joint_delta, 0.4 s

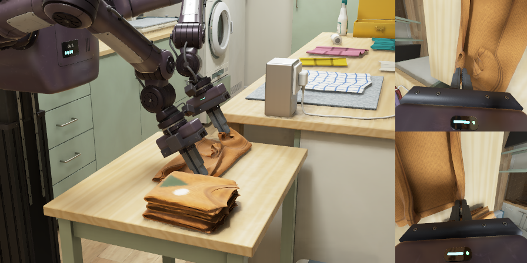R joints 106 19 -127 110 -54 -27 87, 511 -73 36, 51 0 -86, 86 0 51, 4. L joints 109 42 -124 122 -57 -28 -106, 490 159 71, 49 0 -87, -87 0 -49, 4. Torso joints 704. Base. Camera 914 -1089 494, -36 88 -31, 93 37 -1

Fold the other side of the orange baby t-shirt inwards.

R468494491529497381531501 L453514473555538352508502 T502 B500500500
